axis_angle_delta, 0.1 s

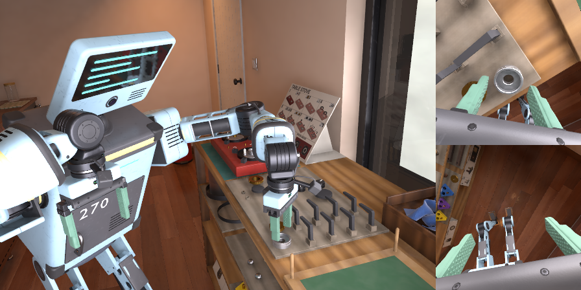R 352 -175 1110, 0 0 -100, 0 -100 0, 110. L 563 206 954, 0 0 -100, 4 -100 0, 61. Base. Camera 929 -491 1479, -59 74 -33, 79 60 -8

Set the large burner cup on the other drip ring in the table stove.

right position: 0.0 0.0 0.0
left position: 0.0 0.0 -0.9
base: 0.0 0.0 0.0
